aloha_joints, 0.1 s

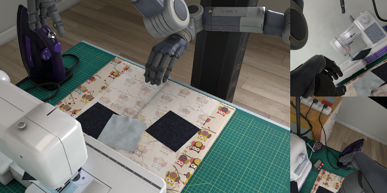R joints -48 50 49 113 -73 -113 57, 429 -240 320, 24 18 -95, -10 -97 -21, 96, tips 15 -12 123, 21 106 124, 4 106 125, -13 107 122, -28 104 102. L joints -5 -24 -67 91 -101 -76 95, 268 -44 140, 64 4 -77, -77 -5 -64, 22, tips 15 -29 125, 21 -65 125, 4 -65 125, -13 -66 122, -27 -67 110. Torso joints 650. Camera 824 324 711, -59 -42 -69, -57 82 -1
[-0.089, -0.423, -1.162, 1.596, -1.759, -1.319, 1.661, 0.23, 0.015, -0.029, 0.125, 0.021, -0.065, 0.125, 0.004, -0.065, 0.125, -0.013, -0.066, 0.122, -0.027, -0.067, 0.110, -0.830, 0.867, 0.851, 1.964, -1.278, -1.964, 0.988, 1.00, 0.015, -0.012, 0.123, 0.021, 0.106, 0.124, 0.004, 0.106, 0.125, -0.013, 0.107, 0.122, -0.028, 0.104, 0.102, 0.650]

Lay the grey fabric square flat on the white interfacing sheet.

done
